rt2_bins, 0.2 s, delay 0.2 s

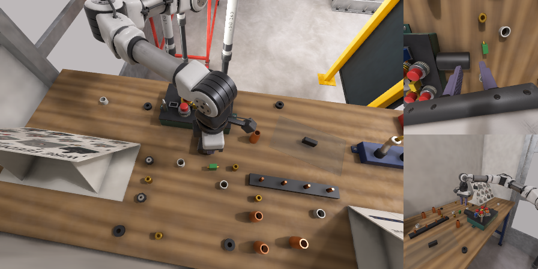R 768 146 110, 0 1 -100, 98 21 0, 34. Base. Camera 988 156 609, -44 -7 -90, -16 99 0

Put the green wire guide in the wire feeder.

0 133 130 116 128 128 131 176 128 128 128
